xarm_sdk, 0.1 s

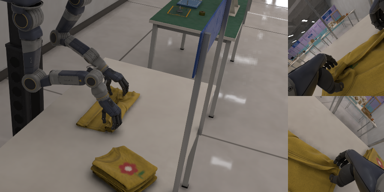R 473 -148 35, -13 -2 -99, 99 10 -13, 36, tips 15 21 124, 21 73 125, 4 72 125, -13 73 121, -27 75 109. L 386 104 46, 26 3 -96, -96 -10 -26, 59, tips 15 -10 124, 21 -84 125, 4 -84 125, -13 -85 122, -28 -87 109. Base. Camera 1102 -1484 1051, -29 82 -50, 91 39 11
right.set_servo_cartesian([473.4, -147.8, 34.8, -172.3, 0.3, 95.7])
right.set_gripper_position(321)
right.move_thumb(15.3, 21.3, 124.5)
right.move_index(21.2, 72.6, 125.4)
right.move_middle(4.0, 72.3, 125.1)
right.move_ring(-12.7, 73.0, 121.4)
right.move_little(-27.4, 74.9, 109.3)
left.set_servo_cartesian([386.2, 103.6, 45.9, -164.8, -0.1, -83.9])
left.set_gripper_position(523)
left.move_thumb(14.7, -9.9, 124.0)
left.move_index(21.2, -84.0, 125.1)
left.move_middle(4.0, -84.1, 124.9)
left.move_ring(-12.7, -84.6, 121.7)
left.move_little(-27.9, -86.5, 108.9)
base.move(0.0, 0.0, 0.0)

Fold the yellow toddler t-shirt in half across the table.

right.set_servo_cartesian([464.2, -149.2, 34.2, -172.4, 0.3, 95.7])
right.move_thumb(15.2, 20.7, 124.6)
right.move_index(21.2, 73.2, 125.4)
right.move_middle(4.0, 72.8, 125.2)
right.move_ring(-12.7, 73.1, 121.3)
right.move_little(-27.4, 74.5, 109.1)
left.set_servo_cartesian([388.6, 100.5, 40.7, -161.8, -0.1, -83.9])
left.set_gripper_position(526)
left.move_thumb(14.8, -9.7, 123.9)
left.move_index(21.1, -84.2, 125.0)
left.move_middle(4.0, -84.3, 124.9)
left.move_ring(-12.6, -84.7, 121.7)
left.move_little(-27.8, -86.5, 108.9)
base.move(0.2, 0.0, 0.0)
